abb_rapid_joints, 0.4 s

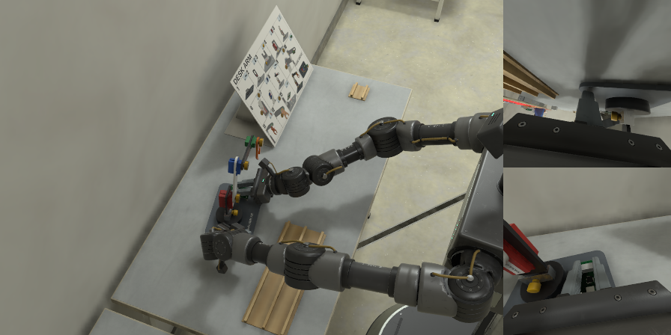R joints 61 6 -81 59 2 -41 -106, 789 -4 43, 89 20 -41, 22 -98 0, 21. L joints 81 10 -128 28 -16 68 55, 692 128 25, -9 -72 -69, 99 -15 2, 0. Torso joints 691. Base. Camera 179 1030 1657, 29 -55 -78, -90 -43 -3
T_ROB_R: MoveAbsJ [60.7,6.0,-81.4,58.6,2.2,-40.5,-105.8], vmax, fine, tool0;
T_ROB_R: g_MoveTo 20.9;
T_ROB_L: MoveAbsJ [81.1,10.3,-128.2,28.0,-16.4,68.1,55.3], vmax, fine, tool0;
T_ROB_L: g_MoveTo 0.0;
Set_torso [690.8];
Set_base [0.0,0.0,0.0];

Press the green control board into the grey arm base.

T_ROB_R: MoveAbsJ [60.2,4.3,-82.1,53.8,2.7,-37.4,-105.6], vmax, fine, tool0;
T_ROB_R: g_MoveTo 0.3;
T_ROB_L: MoveAbsJ [77.3,6.8,-130.9,19.5,-14.3,72.0,57.3], vmax, fine, tool0;
T_ROB_L: g_MoveTo 0.9;
Set_torso [689.1];
Set_base [-0.1,0.0,0.0];
